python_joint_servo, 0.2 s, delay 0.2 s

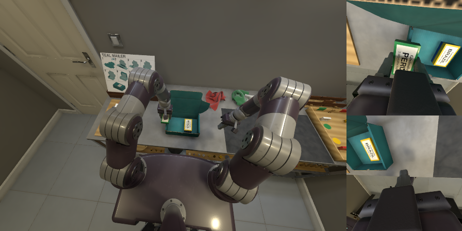R joints 23 24 41 92 30 34 -50, 394 -262 155, 0 31 -95, 0 -95 -31, 0. L joints -12 36 33 85 -2 25 13, 457 107 121, 0 1 -100, 0 -100 -1, 56. Torso joints 790. Base. Head 6 58. Camera 12 6 862, 53 6 -85, 10 -99 0
right.servo_j([0.401, 0.421, 0.714, 1.604, 0.529, 0.594, -0.868])
right.gripper.move(0.000)
left.servo_j([-0.209, 0.636, 0.573, 1.487, -0.028, 0.445, 0.232])
left.gripper.move(0.056)
torso.move(0.790)
base.move(0.000, 0.000, 0.000)
head.move(0.104, 1.011)

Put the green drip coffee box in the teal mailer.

right.servo_j([0.401, 0.421, 0.714, 1.604, 0.530, 0.594, -0.869])
left.servo_j([-0.382, 0.708, 0.542, 1.406, -0.008, 0.483, 0.386])
left.gripper.move(0.046)
